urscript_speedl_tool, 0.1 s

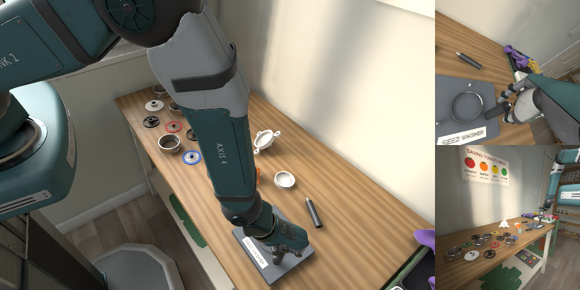R 159 616 242, 0 100 0, 99 0 -15, 3, tips 0 33 124, 30 58 126, 7 44 70. Camera 718, 0 72 69, 100 0 0

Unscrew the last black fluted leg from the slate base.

speedl(in_tool([0.001, 0.000, 0.000, 0.00, 0.00, 0.00]), a=5)
rq_move(222)
set_thumb([0.047, -0.029, -0.001])
set_index([-0.049, 0.026, -0.002])
set_middle([0.000, 0.000, 0.000])
